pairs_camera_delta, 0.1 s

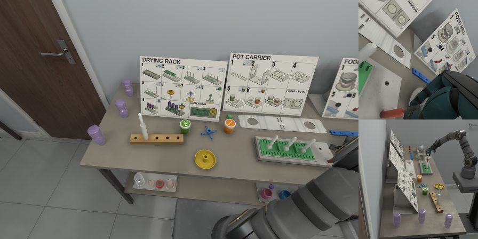R 637 129 642, 21 67 71, 57 -67 47, 2, tips 14 27 104, 14 46 106, 5 38 54. Base. Head 5 50. Camera 679, 0 -64 -77

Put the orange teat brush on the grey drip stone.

position x=+0 y=+2 z=+4 grip=-2 thumb thumb_x=+0 thumb_y=+8 thumb_z=-2 index index_x=+1 index_y=-8 index_z=-3 middle middle_x=+0 middle_y=+0 middle_z=+0 | base forward=+0 left=+0 turn_left=+0.0 | head pan=+0.0 tilt=+0.1
